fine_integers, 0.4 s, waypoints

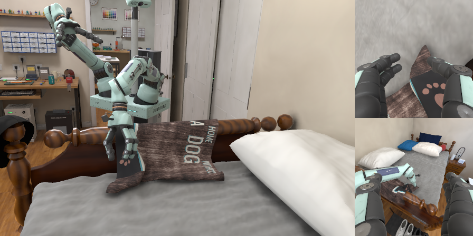R 710 242 1449, 30 87 -39, 94 -33 0, 152, tips 0 -92 177, 15 91 178, -15 91 178. L 850 567 1034, 38 28 -88, -5 -95 -32, 65, tips 0 44 176, 15 -43 178, -15 -43 178. Camera 1598 1186 1526, -85 -42 -32, -46 89 5
70991,24237,144933,-17845,-12683,-11809,15230,0,-9219,17684,1517,9078,17809,-1517,9062,17839,84981,56663,103379,-27769,1568,-5408,6483,0,4439,17643,1517,-4285,17757,-1517,-4304,17769

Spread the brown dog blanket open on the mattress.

70967,24228,144944,-17846,-12681,-11812,15230,0,-9207,17690,1517,9020,17806,-1517,9051,17847,80633,55367,105057,-29723,-5002,-4401,6551,0,4429,17618,1517,-4316,17762,-1517,-4335,17773
